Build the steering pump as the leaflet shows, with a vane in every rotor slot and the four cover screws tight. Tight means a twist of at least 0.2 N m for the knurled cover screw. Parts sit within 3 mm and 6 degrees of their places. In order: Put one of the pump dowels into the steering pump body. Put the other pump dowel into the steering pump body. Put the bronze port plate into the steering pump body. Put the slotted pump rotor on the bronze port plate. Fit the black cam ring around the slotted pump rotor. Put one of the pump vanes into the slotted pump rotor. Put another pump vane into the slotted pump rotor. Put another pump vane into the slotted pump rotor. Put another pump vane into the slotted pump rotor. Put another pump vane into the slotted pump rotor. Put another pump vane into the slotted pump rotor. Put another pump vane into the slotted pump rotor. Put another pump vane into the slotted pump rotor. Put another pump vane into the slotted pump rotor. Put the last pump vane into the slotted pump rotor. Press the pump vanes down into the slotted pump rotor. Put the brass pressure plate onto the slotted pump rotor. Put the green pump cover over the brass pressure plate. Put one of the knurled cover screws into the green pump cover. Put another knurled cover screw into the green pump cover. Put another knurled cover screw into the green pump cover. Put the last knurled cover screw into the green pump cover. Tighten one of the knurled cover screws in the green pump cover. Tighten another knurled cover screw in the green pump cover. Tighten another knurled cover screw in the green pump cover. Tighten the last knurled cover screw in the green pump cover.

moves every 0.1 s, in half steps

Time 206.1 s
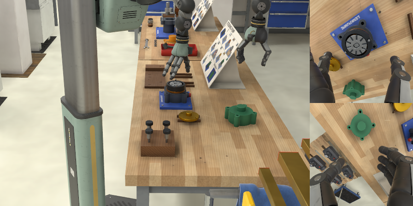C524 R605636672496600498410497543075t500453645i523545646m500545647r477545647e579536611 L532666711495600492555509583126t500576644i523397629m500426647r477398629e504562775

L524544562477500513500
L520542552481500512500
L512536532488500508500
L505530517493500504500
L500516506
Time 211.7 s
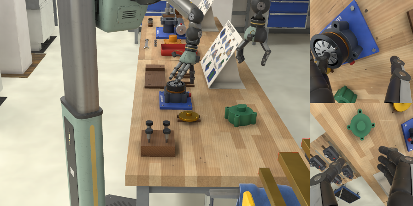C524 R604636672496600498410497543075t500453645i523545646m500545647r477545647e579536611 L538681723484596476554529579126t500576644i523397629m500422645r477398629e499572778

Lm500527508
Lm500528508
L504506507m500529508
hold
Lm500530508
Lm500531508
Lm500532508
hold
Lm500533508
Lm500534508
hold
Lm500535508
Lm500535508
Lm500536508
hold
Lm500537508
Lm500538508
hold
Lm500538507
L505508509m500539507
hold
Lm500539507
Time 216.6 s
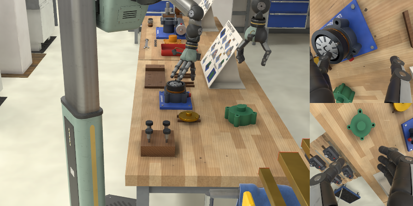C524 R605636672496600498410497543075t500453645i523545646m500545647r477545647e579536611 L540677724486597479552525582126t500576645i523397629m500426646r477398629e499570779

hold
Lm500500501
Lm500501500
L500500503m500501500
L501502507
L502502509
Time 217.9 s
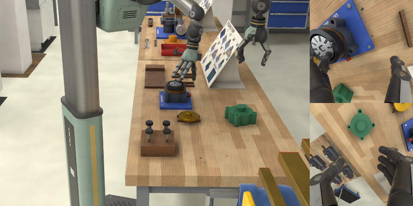C524 R605636672496600498410497543075t500453645i523545646m500545647r477545647e579536611 L541678726486597479552525582126t500576644i523397629m500426646r477398629e499570779

L496502501
hold
hold
L497502500
hold
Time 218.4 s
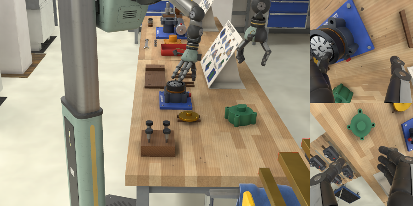C524 R605636672496600498410497543075t500453645i523545646m500545647r477545647e579536611 L541679726486597479552525582126t500576644i523397629m500425646r477398629e499570779

Lm500501501
L496500498
L493502498500500500500
L492500497m500502501
L492500497
L492502497m500502501
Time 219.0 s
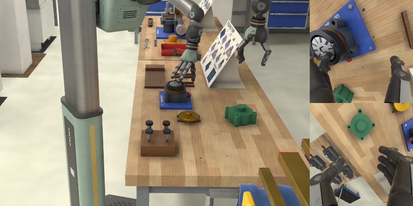C524 R605636672496600498410497543075t500453645i523545646m500545647r477545647e579536611 L540679725486597478552526582126t500576644i523397629m500425647r477398629e499571779

L492502497
L492500497
L492500497
L492502497
L492502497
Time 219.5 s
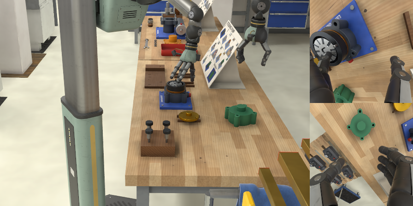C524 R605636672496600498410497543075t500453645i523545646m500545647r477545647e579536611 L539679724486596478552526582126t500576644i523397629m500426647r477398629e499571779

L492500497
L493500495
hold
Lm500502500
hold
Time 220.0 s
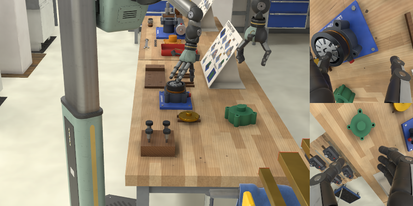C524 R605636672496600498410497543075t500453645i523545646m500545647r477545647e579536611 L538679724486596478551526582126t500576644i523397629m500426647r477398629e499571779

hold
hold
L499490501
L499480501
L497474500m500500501
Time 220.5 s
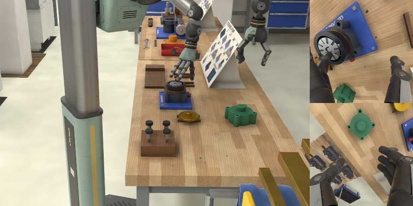C524 R605636672496600498410497543075t500453645i523545646m500545647r477545647e579536611 L538676724486597478552526582126t500576644i523397629m500427647r477398629e499570780

L496474501m500499500
L496482501
hold
hold
hold
L493488490494514503500t500495500m500503500
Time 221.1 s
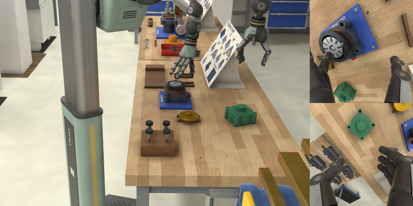C524 R605636672496600498410497543075t500453645i523545646m500545647r477545647e579536611 L538673723485597478553526581126t500576645i523397629m500427647r477398629e498568781

L488476478491528505500t500492500m500507500
L486470472490532507500t500490500m500509500
L485470471491534508500t500490500m500510500
L485476471491534508500t500490500m500510500
L485486471491534511500t500492500m500511500
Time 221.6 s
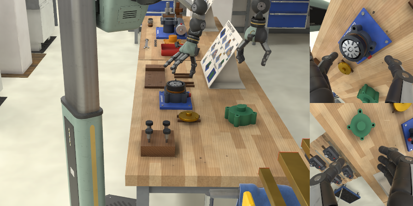C524 R605636672496600498410497543075t500453645i523545646m500545647r477545647e579536611 L534667716471593476573537558103t500561645i523397629m500441647r477398629e504564775

L485494471491534511500t500493500m500511500
L486500472494532511500t500494500m500511500
L487504474495530510500t500494500m500511500
L490502477497526508500t500493500m500504500
L491500487497516505500t500492500m500504500
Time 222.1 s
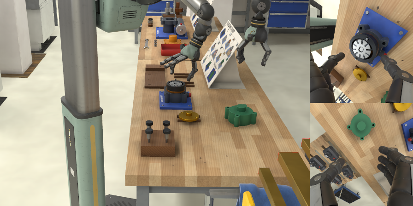C524 R605636672496600498410497543075t500453645i523545646m500545647r477545647e579536611 L532667708457588482581547534081t500553645i523397629m500455647r477398629e512563762

L495500497t500491500
Lt500499500i500501501m500508499
Lt500488500i500505504m500525496r500503503
Lt500501500i500499500m500499500r500500499
Lt500498500r500499499
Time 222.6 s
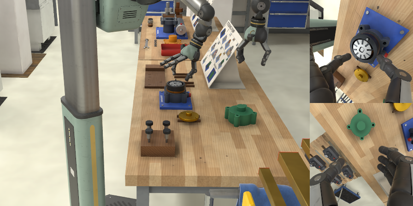C524 R605636672496600498410497543075t500453645i523545646m500545647r477545647e579536611 L531667709456588482581547533062t500545646i523399631m500466646r477399631e512564761

Lt500499499m500489501
L497500500t500499499i500499499m500495500r500499499
L497510500m500498500
L496522498501500499500
L496528498
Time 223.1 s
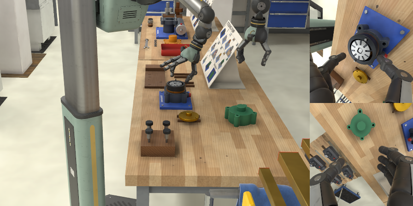C524 R605636672496600498410497543075t500453645i523545646m500545647r477545647e579536611 L531670708456588482582547534069t500545645i523398629m500458647r477398629e512565760

L497526500
L499524501
L497522503
L496514501
hold
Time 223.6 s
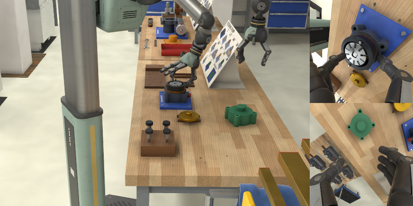C524 R605636672496600498410497543075t500453645i523545646m500545647r477545647e579536611 L531676708457588482582547534070t500545645i523398629m500458647r477398629e513569758

hold
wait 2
L493502498500498500500
L490502498
hold
L494498500
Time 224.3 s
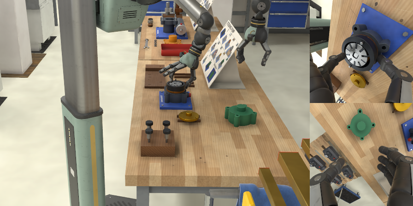C524 R605636672496600498410497543075t500453645i523545646m500545647r477545647e579536611 L531677708457588482581547534070t500545645i523398629m500458647r477398629e512570758

hold
L493500498
hold
L494498500
L494498500
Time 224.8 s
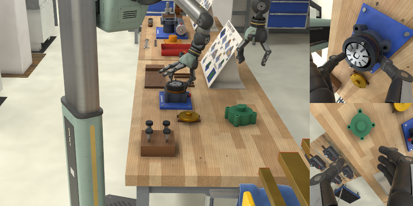C524 R605636672496600498410497543075t500453645i523545646m500545647r477545647e579536611 L530677708457588482581547534070t500546645i523398629m500458647r477398629e512570759

L493500498
L492500500
Lt500498501
L493500498
L493500498
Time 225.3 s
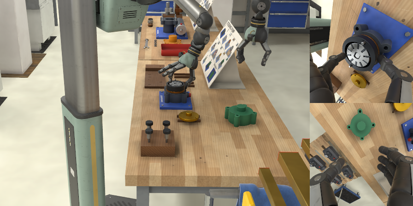C524 R605636672496600498410497543075t500453645i523545646m500545647r477545647e579536611 L530676707457588482581547535071t500546645i523398629m500458647r477398629e512570759

L490500498
Lt500498500
L492502500t500497500
hold
Lt500496500
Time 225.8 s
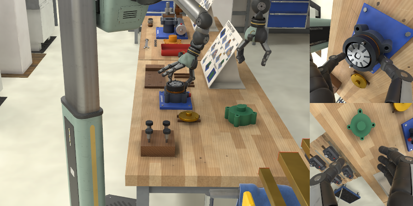C524 R605636672496600498410497543075t500453645i523545646m500545647r477545647e579536611 L529676707458589482582546535071t500546645i523398629m500458647r477398629e512570760

L496498501
hold
Lt500495500
L494500500500500500500
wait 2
L494500500t500495499
hold
L492500500
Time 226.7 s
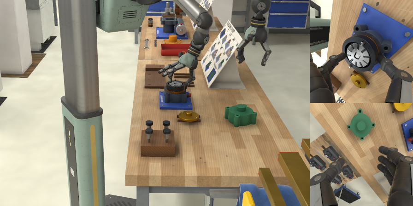C524 R605636672496600498410497543075t500453645i523545646m500545647r477545647e579536611 L529677708458589482582546535070t500546644i523398629m500458647r477398629e512570759

Lt500495500
Lt500494500
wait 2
L499500501
L505494503t500493500
L507472505
L505448509t500496501
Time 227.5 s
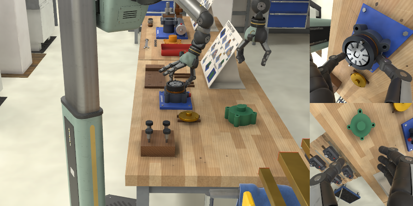C524 R605636672496600498410497543075t500453645i523545646m500545647r477545647e579536611 L531674708457589482582546534066t500541645i523398629m500458647r477398629e512568759

L499434523503500495500t500500501
L491434538505500488500t500504500
L483444556508500482500
L475454568511500477500t500504500
L474460572511500474500
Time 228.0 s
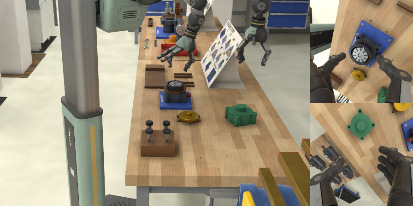C524 R605636672496600498410497543075t500453645i523545646m500545647r477545647e579536611 L529659720470595488587532537068t500543645i523398629m500458647r477398629e504555775

L474460572511500474500
L475460571511500474500
L475460568511502474500e435458556
L477464564511502477500e437462549
L480472556510500481500e443472541
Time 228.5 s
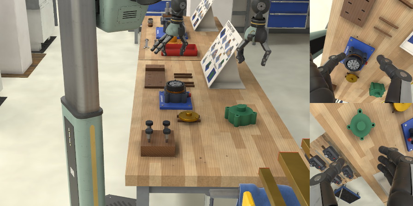C524 R605636672496600498410497543075t500453645i523545646m500545647r477545647e579536611 L523648739495600498592506538069t500544645i523398629m500458647r477398629e486544793

L488484532505500488500
L495494510
hold
hold
hold
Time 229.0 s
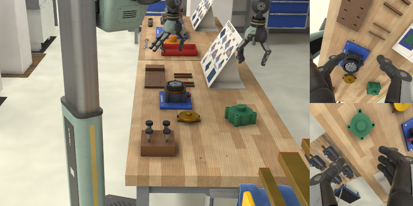C524 R605636672496600498410497543075t500453645i523545646m500545647r477545647e579536611 L522646744500600500592500538069t500544645i523398629m500458647r477398629e482542796

hold
Rt500499501i500503501m500501500r500503500
Rt500492503i500513500m500508502r500518500
Rt500483503i500535496m500519502r500535496
Rt500476500i500545488m500524500r500543489
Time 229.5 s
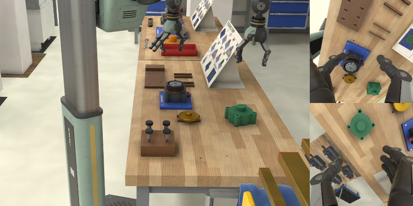C524 R604636672496600498410497543084t500448646i523554647m500550648r477555648e579536611 L522646744500600500592500538069t500544645i523398629m500458647r477398629e482542796

Rt500482499i500538486m500520498r500535486
Ri500523487m500511498r500523487
Rt500493498i500512491r500513491
Rr500507494
hold
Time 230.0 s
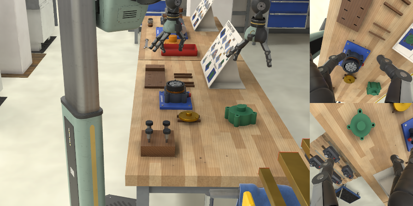C524 R605636672496600498410497543126t500426645i523601630m500573647r477601630e579536611 L522646744500600500592500538069t500544645i523398629m500458647r477398629e482542796

R483506496500496500500t500503500m500497500 L492494510
R461522489500492500500t500507500m500493500 L485484525
R440536484501488499500t500510500m500491500 L471480545
R423546483501482499500t500510499m500490499 L454486566
R415552483501480499500t500509499m500490499 L445494579
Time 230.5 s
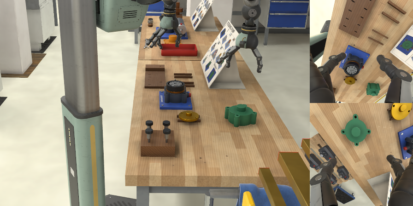C524 R593644669497600498406497534110t500435645i523602629m500563647r477602629e579539606 L517643753500600500592500538069t500544645i523398629m500458647r477398629e471541802

R410556484501480501500t500507500m500490500 L445496585e409498533
R412556483501480501500t500506500m500490500 L449496587e406496528
R413554481503480500500t500506500m500489500 L449496581
R412554480503480500500t500507500m500488500e502548493 L449500578
R413552478500480500500t500507500m500488500 L451502574
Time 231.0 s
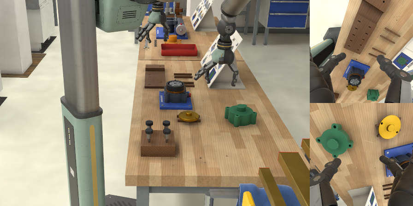C524 R569660665497600499401497515084t500445645i523602629m500547647r477602629e579549603 L503643776500600499592500538069t500544645i523398629m500458647r477398629e444541809

R413554478501480501500t500508500m500489500 L461508562
R412554480503480500500t500508500m500489500 L474518543
R415556477503482500500t500509499m500489500 L486516523
R418556477501482501500t500509499m500495500e497564508 L495506507
R429552481501484501500t500509500m500495500e495562507 L499500499
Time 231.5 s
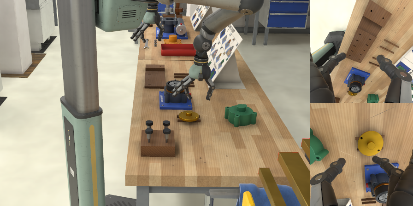C524 R546675660497600499400497497058t500456645i523602629m500532647r477602629e579564606 L497646787500600499592500538069t500544645i523398629m500458647r477398629e434544810

R454542488501490499500t500509500
R475528493t500510500m500498500
R489512497500498500500t500504500m500493499r500500501 L499498499
Rt500514497i500496504m500478493r500498502
Rt500502500i500501500m500501500r500500501
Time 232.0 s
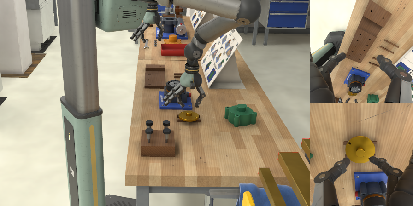C524 R539682658497600499400497492037t500467645i523602630m500522645r477602629e579570608 L497646787500600500592500538069t500544645i523398629m500458647r477398629e434544810

Rt500502500m500504501
Rt500499501m500512503
hold
R500498500 L502498496
R501498501
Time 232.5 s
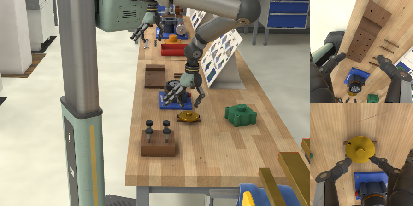C524 R539682658497600499400497492041t500469645i523601630m500528646r477602629e579570608 L497646787500600500592500538069t500544645i523398629m500458647r477398629e434544810

hold
L497498497
hold
R496502498
R497520497 L499498499
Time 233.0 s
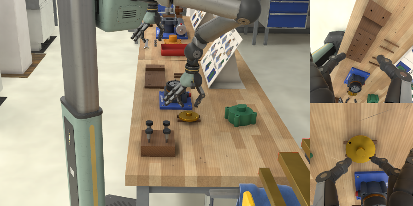C524 R539682659497600499400497492041t500469645i523601630m500529646r477602629e579570608 L497646786500600500592500538069t500544645i523398629m500458647r477398629e434544810

R497538497
R497540497
R499532499
R499518499
hold
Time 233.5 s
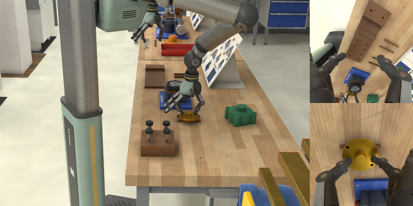C524 R539691659497600499400497492041t500470645i523601630m500529646r477602629e578576609 L497646787500600500592500538069t500544645i523398629m500458647r477398629e434544810

hold
R499500499
Rt500501500m500499500
Rt500505500m500495500
hold
Rm500495500
Rt500505500m500495500
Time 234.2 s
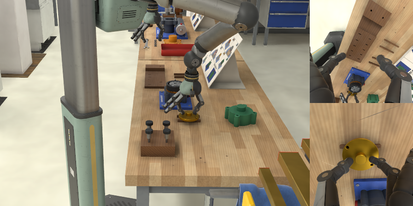C524 R539691659497600499400497492033t500473645i523601630m500524646r477602629e578576609 L497646787500600500592500538069t500544645i523398629m500458647r477398629e434544810

Rm500495500
Rt500505500m500495500
Rt500504500m500495500
Rt500504500m500495500
Rt500499500m500498500
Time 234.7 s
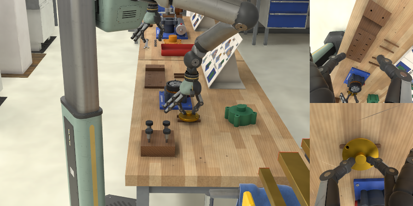C524 R539691659497600499400497492022t500478645i523601630m500518647r477602629e578576609 L497646787500600500592500538069t500544645i523398629m500458647r477398629e434544810

Rt500512496i500499500m500482493r500498502
Rt500524490i500497502m500466481r500494505
Rt500533483i500494505m500456469
Rt500529485i500494504m500459473r500494505
Rt500524489i500494504m500465480r500494505
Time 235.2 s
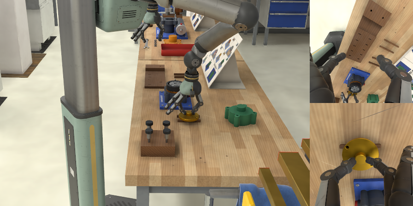C524 R539691659497600499400497492018t500480644i523593637m500516646r477597634e578576609 L497646787500600500592500538069t500544645i523398629m500458647r477398629e434544810

Rt500518493i500494504m500472486r500494505
Rt500514495i500498501m500477490r500493505
Ri500502499
hold
hold
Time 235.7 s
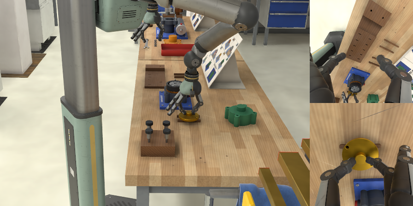C524 R539691659497600499400497492019t500479644i523587642m500516646r477589640e578576609 L497646787500600500592500538069t500544645i523398629m500458647r477398629e434544810

Rr500498501
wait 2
Rr500497501
hold
Rr500496502
Rr500495502
hold
Rr500496502
hold
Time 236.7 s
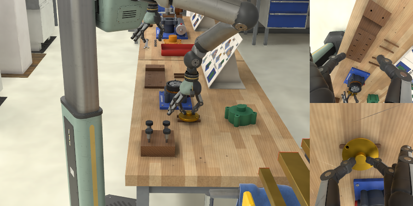C524 R539691659497600499400497492019t500479644i523588641m500516646r477579645e578576609 L497646787500600500592500538069t500544645i523398629m500458647r477398629e434544810

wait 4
Rt500508498m500488496
Rt500499500m500499500
Rm500501500
hold
Rt500500499
Rt500499500m500501500
Rt500495500i500501499m500505500r500502499
Rt500490500i500507495m500511499r500513493
Rt500488500i500506496m500510500r500516491
